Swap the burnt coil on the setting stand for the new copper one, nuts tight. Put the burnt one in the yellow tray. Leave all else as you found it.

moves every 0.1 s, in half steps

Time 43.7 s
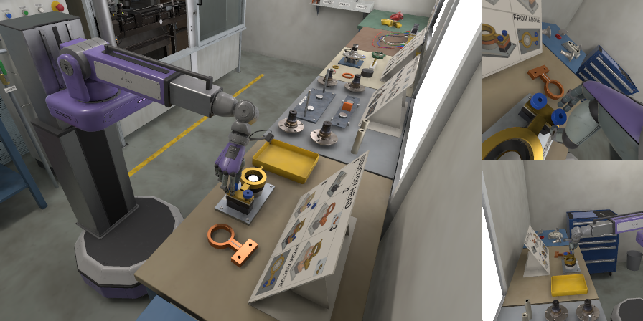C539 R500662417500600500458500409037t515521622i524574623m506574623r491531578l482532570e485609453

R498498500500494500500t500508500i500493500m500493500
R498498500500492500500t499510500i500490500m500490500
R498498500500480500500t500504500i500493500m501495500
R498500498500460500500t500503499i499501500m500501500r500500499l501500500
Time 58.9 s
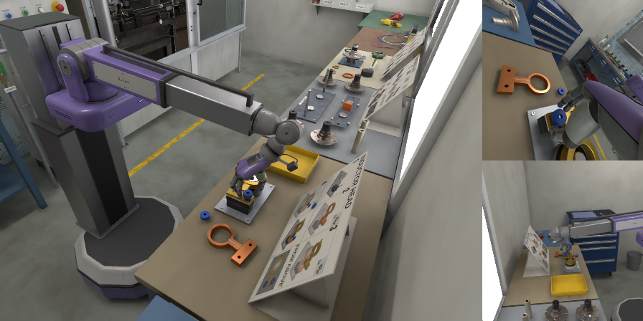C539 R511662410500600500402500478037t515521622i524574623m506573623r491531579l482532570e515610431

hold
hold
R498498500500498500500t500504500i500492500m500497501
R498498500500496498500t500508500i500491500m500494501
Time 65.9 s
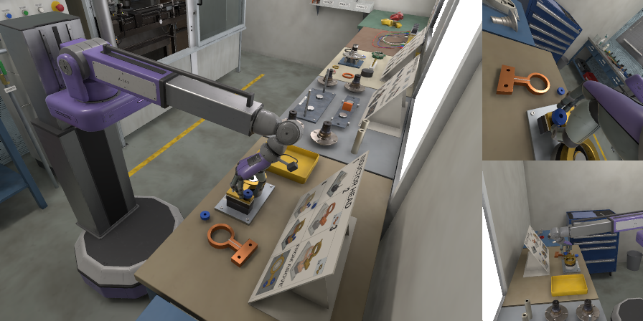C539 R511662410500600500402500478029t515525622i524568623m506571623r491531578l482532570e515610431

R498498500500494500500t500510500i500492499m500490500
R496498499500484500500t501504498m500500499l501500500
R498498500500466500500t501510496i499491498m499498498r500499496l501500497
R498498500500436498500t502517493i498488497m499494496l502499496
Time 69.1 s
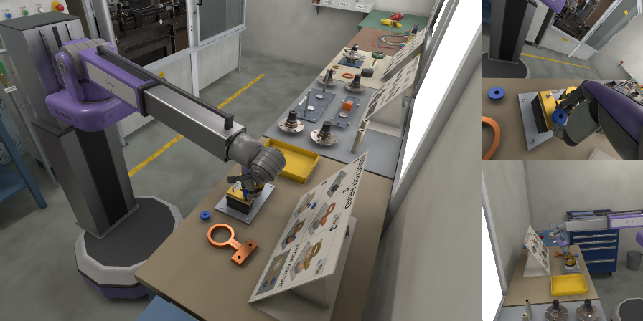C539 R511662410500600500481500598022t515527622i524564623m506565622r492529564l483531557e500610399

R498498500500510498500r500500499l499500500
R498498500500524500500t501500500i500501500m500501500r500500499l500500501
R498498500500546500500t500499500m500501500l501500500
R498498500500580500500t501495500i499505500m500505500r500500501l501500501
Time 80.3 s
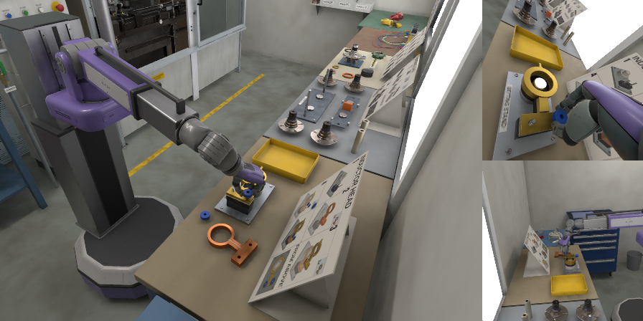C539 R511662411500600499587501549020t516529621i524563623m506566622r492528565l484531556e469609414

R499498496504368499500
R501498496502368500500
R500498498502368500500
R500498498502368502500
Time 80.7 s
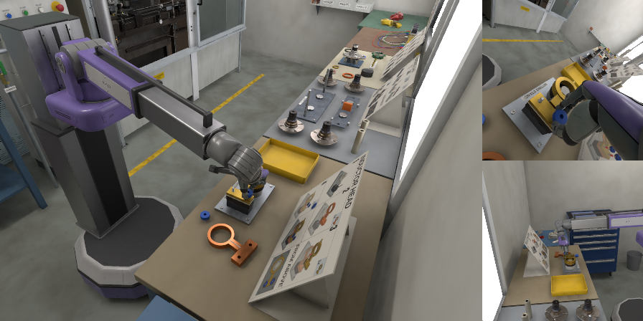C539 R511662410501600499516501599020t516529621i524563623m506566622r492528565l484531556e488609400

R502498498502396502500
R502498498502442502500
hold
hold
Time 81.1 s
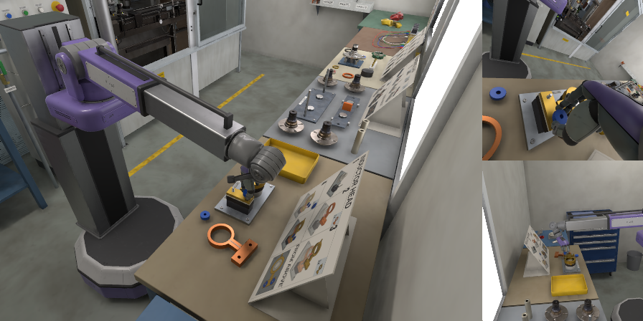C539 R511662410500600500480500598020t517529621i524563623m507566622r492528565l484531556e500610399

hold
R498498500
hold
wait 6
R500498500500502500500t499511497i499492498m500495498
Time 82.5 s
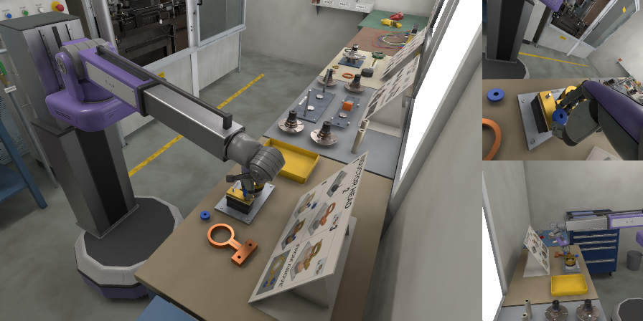C539 R511662410500600500484500599023t517528622i525565623m507568622r492528565l484531556e500610399

R500498500500536500500i499500500m500501500r500500499
R498498500500570500500t500497500i499503500m500503500r500500499
R498498502500604498500t499494500i499508500m500507500r500500503l500500502
R498498502500624498500i499509499m500505500r500500505l499500508
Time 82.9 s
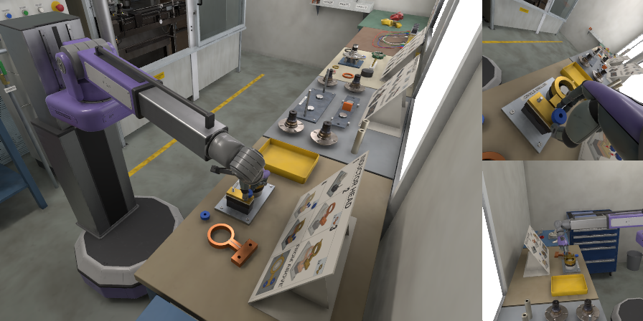C539 R511662410499600500538500592033t516523622i524571623m507573623r492528567l483531557e489610399

R496498501500630498500i500505499m500502500r500502508l500499508
R496498499498632498500i500501500r500501506l499501507
R496496499498634498500l500500503
R498496502498632500500r499501503l500500502
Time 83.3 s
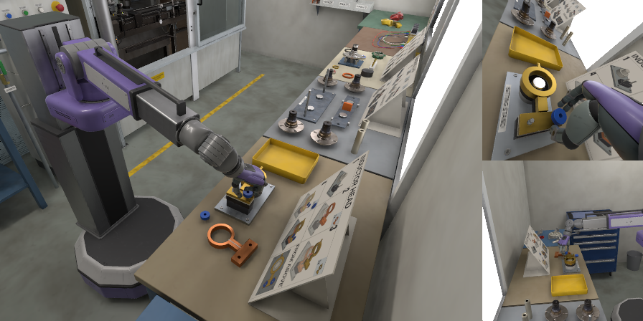C539 R511662410499600501596501528037t516521622i523574623m507574623r492529574l482531565e469609413

R496496501498628500500i500499500l500501502
R498498502496626497500r500501502l500501502
R498498502496618497500r500501502l500501502
R499498504496614499500r500501502l500501502
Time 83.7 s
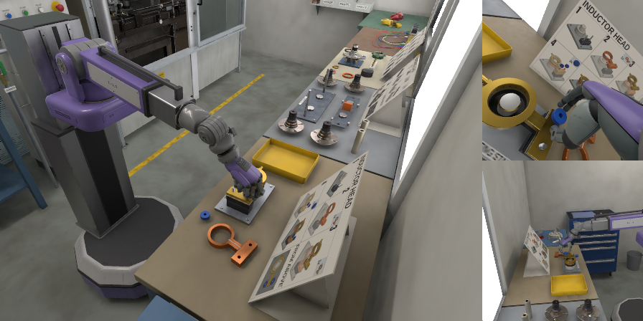C539 R511662410499600502590501456037t515521622i523574623m507574623r492531577l482532567e465609433

R500498502496614499500l500500503
R500496500496616501500l500500503
R500498500498622502500
R500498498498628502500
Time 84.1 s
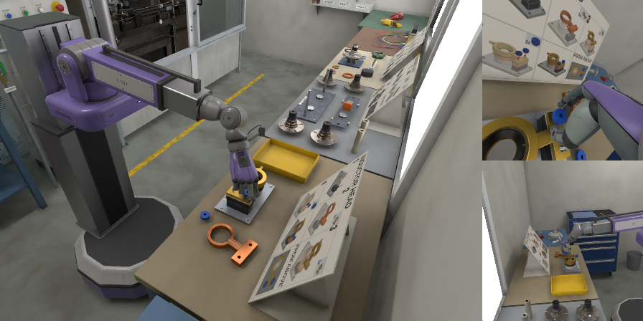C539 R511662411501600502521502402037t516521622i523574623m507574623r491532579l482532570e477609446

R498498498497632504500
R498496500497610504500
R498496500497562504500
hold
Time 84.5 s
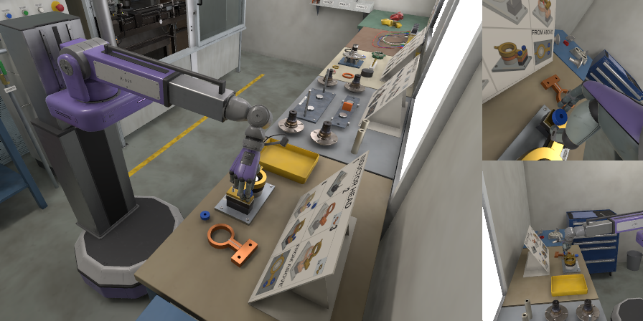C539 R511662410501600500461501408037t515521622i523574623m507574623r491532579l482532570e495609447

hold
R498498500500500502500
Ri500499500m500499500
R498498500500498500500t500504500i500496500m500496500
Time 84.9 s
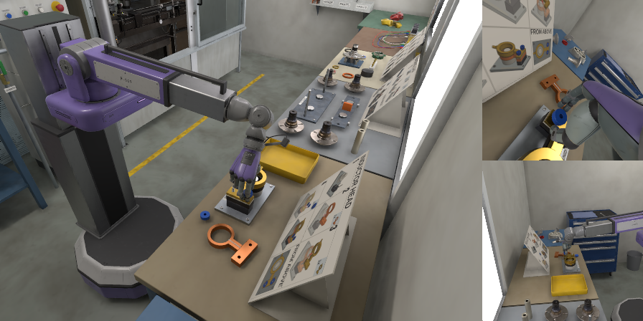C539 R511662410500600500461500408036t516521622i523573623m507573623r491532579l482532570e496609447

R498498500500496500500t499507500i500492500m500493500
R498498500500494500500t499510500i500490500m500490500
R498498500500492500500t500510500i500495500m500496500
R496498499500484500500t500499500i500499500m499500500
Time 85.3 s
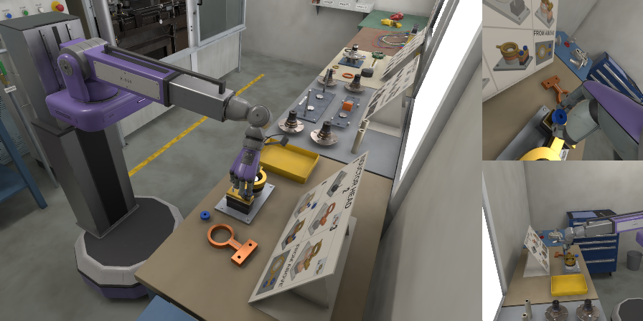C539 R511662410500600500465500406024t515528623i524566623m507567623r491532579l482532570e495609448

R498498500500468500500t501505498i499496499m499497499r500499498l500500499
R498500500500432500500t501512495i499492498m500493497r500499496l501499497
R498498500500396500500t501518494i499490498m500492497l502499496
R496498501500376498500r500499496l502499496
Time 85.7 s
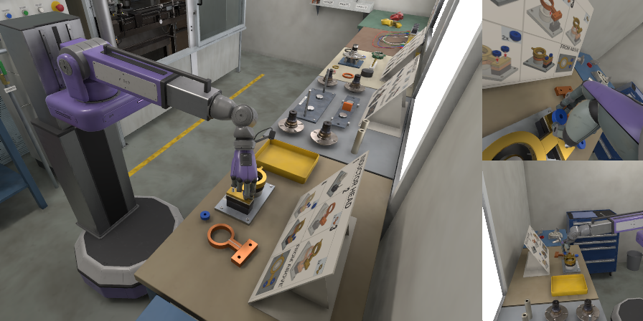C539 R511662410499600501517501401022t515528621i524565623m506565622r491531576l483531567e484609448

R498498502500370498500i499489497m500492497r500499496l502499496
R498498500500376498500r500499496l501499496
R498498500500382498500r500499496l501499496
R496498499502384498500r500499496
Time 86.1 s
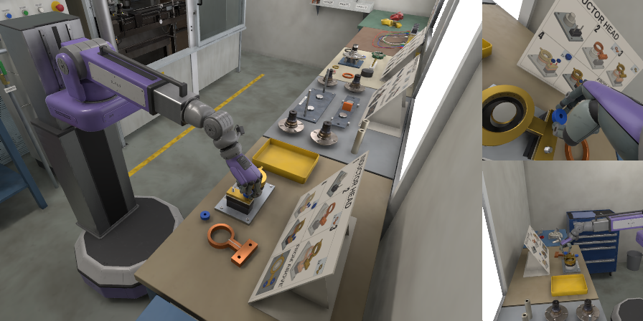C539 R511662410498600500584501446021t515529621i524565623m507565622r492529571l484530561e467609439

R496498499502384498500r500499496l500500498
R498498500503380496500i498489498r500499496
R498498500505372497500
R498498500504368499500r500500496l500501499
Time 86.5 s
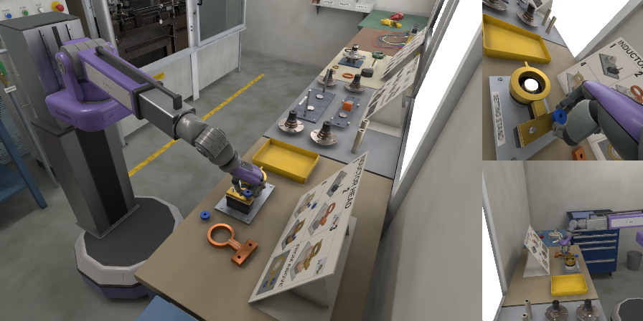C539 R511662410499600499597501526021t515529621i524565623m507565622r492528568l483530559e466609420

R498498500504366501500
R498498500504368501500
R498496500504368501500t502517494r500500497l501501499
R500494500504368501500
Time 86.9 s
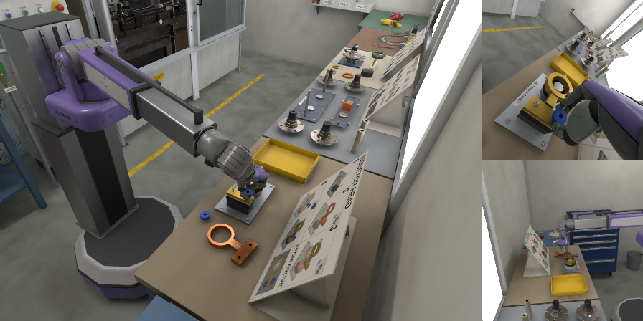C539 R511661410501600499540501592021t514529621i524565623m507565622r492528566l483531557e482609402

R500492500502368502500
R500492500502392502500
R500494500501436504500
hold
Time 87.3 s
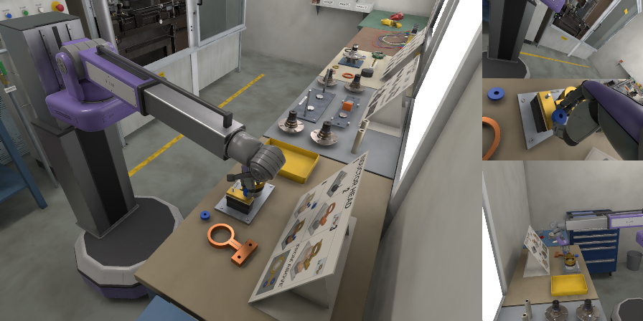C539 R511661410500600500481500598021t515529621i524565623m507565622r492528565l484531556e500609399

hold
hold
R498476500498502498500
R505458497497510493500
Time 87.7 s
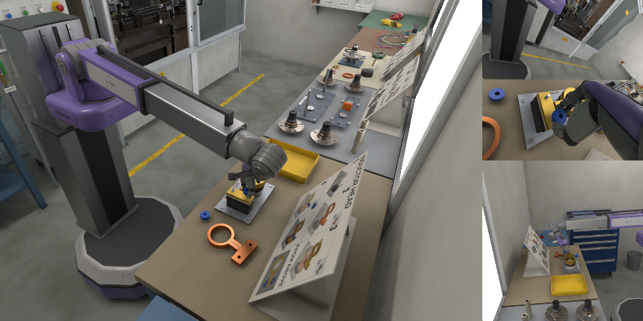C539 R512658410501600499481501598021t515529621i524565623m507565622r492528565l484531556e501608400

R525456484497538495500
R550476470500568498500
R563510462504586501500
R565544462504586501500
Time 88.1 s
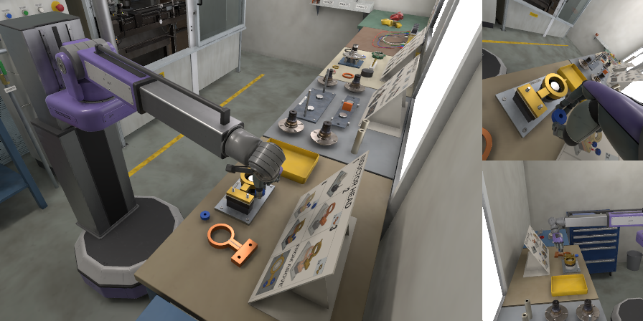C539 R521656404500600499525501597021t515529621i524565623m507565622r492528565l484531556e499603394

R552580470504572501500
R538602478502552500500
R518600489500530500500t503517494r500500498
R507580497
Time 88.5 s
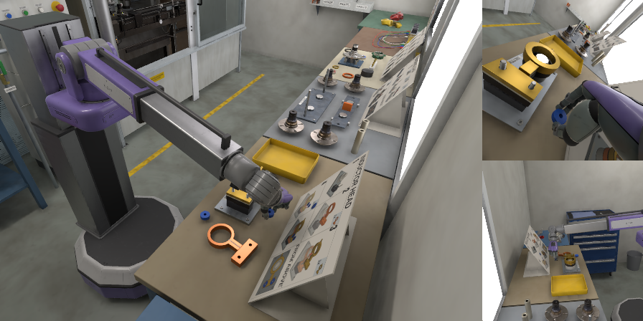C539 R528675400499600500554500584021t515529621i524565623m507565622r492528565l484531556e498619391

R500552500498504498500
R498532502
R498516502
hold
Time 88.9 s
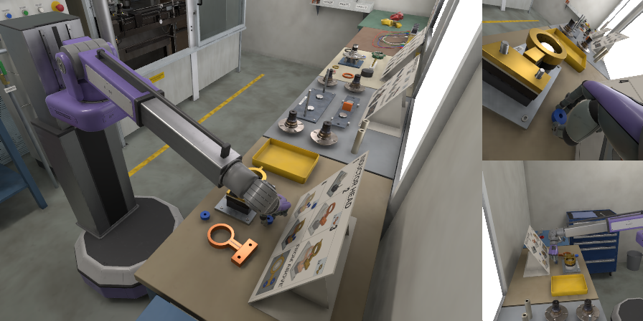C539 R528681401500600500555500584021t515529621i524565623m507565622r492528565l484531556e498626392

hold
R498500500t502513496i498491498m500495498
Rt501504499i499497500m500498500r500500499
Rt500499500i500501500m500501500r500500501
Rr499500500
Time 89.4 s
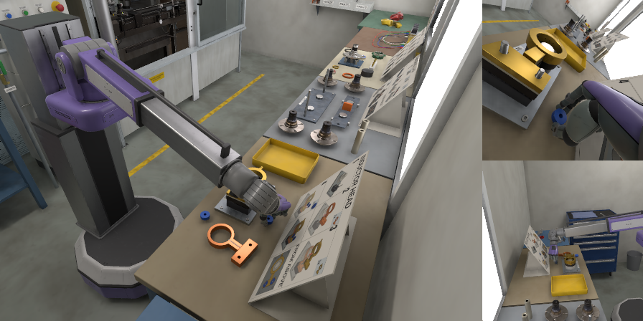C539 R528681401500600500555500584024t515527622i524566623m507566622r492528565l484531557e498626392

R498498500i500501500m500501500r500500499
R498496500t500499500i500501500m500501500r500500499
Rt500497500i500503500m500503500
R498490502t500493500i500508499m500508500r500500503l500499503
R498470502t500491500i500510499m500510500r499501505l499500505
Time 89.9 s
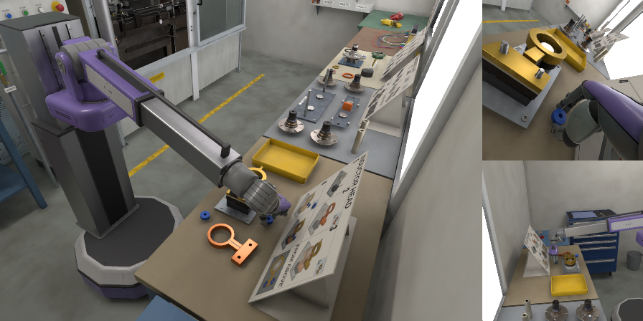C539 R528680400500600500555500584031t515524622i524570624m507570622r492528566l484531557e498626392

R498446502t500489500i500511499m500511500r499501505l499501510
R497424506500502500500t500489500i500510499m500511500
R493410515500506498500t500489500i500510499m500511500r500501503l500500504
R485406538500516498500t500489500i500511499m500511500r500501503l500501502
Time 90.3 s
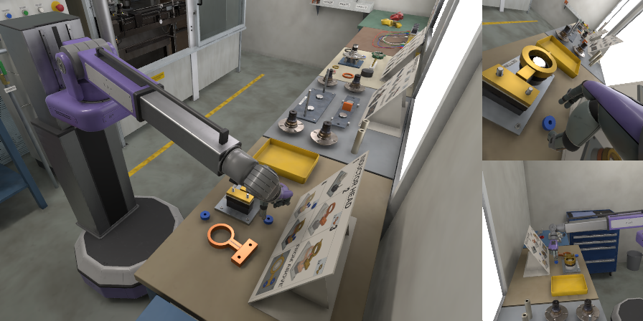C539 R528667402500600500556500583059t515510622i524584623m507585623r492530573l482531565e497614393

R477412563498526498500t500489500i500511498m500511500r500501503l500501502
R469438590498536498500t500489500i500510498m500511500r500501503l500501502
R462466603500544498500t500489500i500510498m500511500r500501503l500501502
R460490603502544498500t500490500i500509497m500510500l500500504
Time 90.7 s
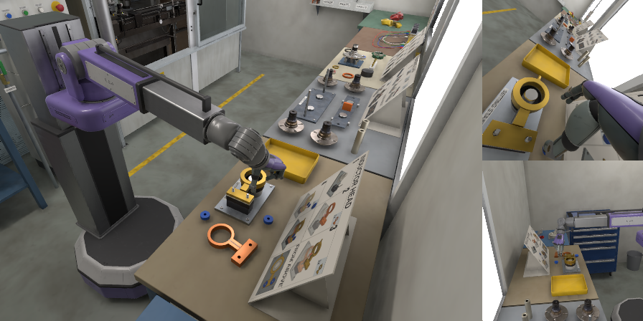C539 R523654418501600499574500568087t515496622i524598621m507599623r492531577l482532568e485603412

R463504589502540500500t500494500
R470508570502532502500
R478506545502522502500
R488502522
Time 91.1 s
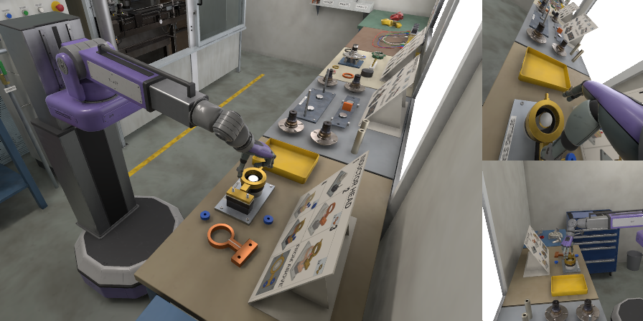C539 R517656432500600499587501549093t515490622i524604619m507605623r492531578l482532571e474604430

R495500507
hold
hold
R498498500
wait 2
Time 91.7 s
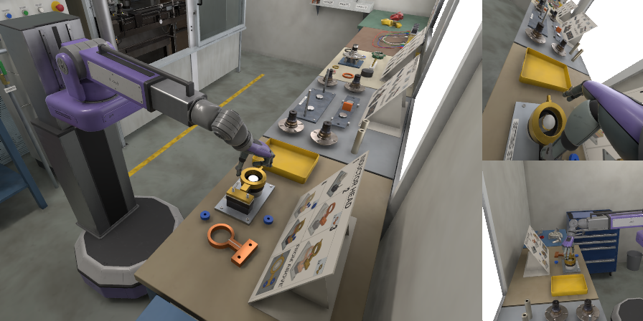C539 R517656433500600500588500548093t515490622i524604619m507605623r492531578l482532571e474604431

R498524500
R498546500
R496554501
R496544501
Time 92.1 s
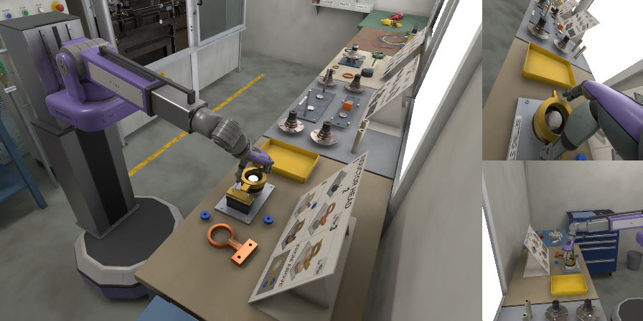C539 R516664433500600500588500548093t515490622i524604619m507605623r492531578l482532571e474610431

R498526500
hold
R498500500
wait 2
Rt500504500i500497501m500496500
Rt500505500i500496501m500494500
